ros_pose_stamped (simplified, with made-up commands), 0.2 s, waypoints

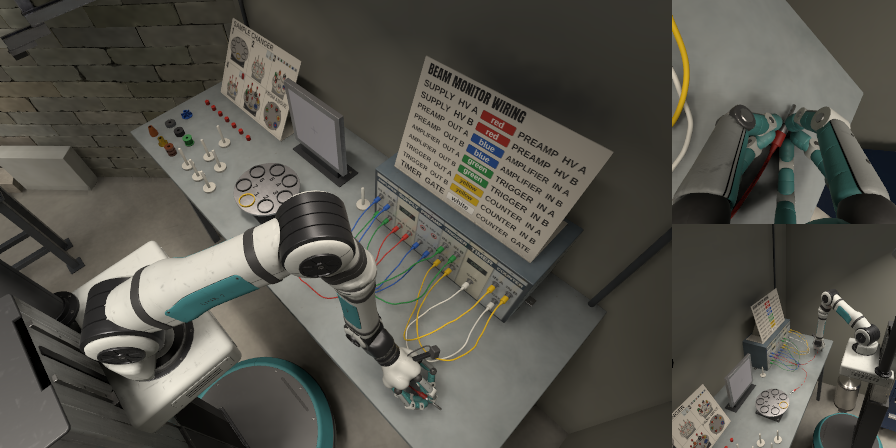R 430 -380 21, 13 -70 -70, -98 4 -22, 18, tips 0 -17 145, 15 -5 144, 9 12 144, -7 16 145, -15 -9 145. Base. Camera 186 -435 1064, 34 46 -82, 74 -67 -7
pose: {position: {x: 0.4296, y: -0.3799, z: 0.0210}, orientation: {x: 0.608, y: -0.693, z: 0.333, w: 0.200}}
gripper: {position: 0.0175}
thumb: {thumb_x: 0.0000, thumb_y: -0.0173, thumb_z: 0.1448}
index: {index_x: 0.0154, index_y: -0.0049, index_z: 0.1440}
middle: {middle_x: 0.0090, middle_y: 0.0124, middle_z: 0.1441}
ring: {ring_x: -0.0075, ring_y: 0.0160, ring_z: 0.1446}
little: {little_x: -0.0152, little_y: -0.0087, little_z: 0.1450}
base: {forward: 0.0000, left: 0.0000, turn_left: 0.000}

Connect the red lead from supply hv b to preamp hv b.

pose: {position: {x: 0.4298, y: -0.3807, z: 0.0250}, orientation: {x: 0.607, y: -0.692, z: 0.334, w: 0.201}}
gripper: {position: 0.0052}
thumb: {thumb_x: 0.0000, thumb_y: -0.0113, thumb_z: 0.1418}
index: {index_x: 0.0074, index_y: -0.0019, index_z: 0.1400}
middle: {middle_x: 0.0040, middle_y: 0.0054, middle_z: 0.1401}
ring: {ring_x: -0.0044, ring_y: 0.0060, ring_z: 0.1396}
little: {little_x: -0.0062, little_y: -0.0017, little_z: 0.1400}
base: {forward: 0.0001, left: 0.0000, turn_left: 0.000}
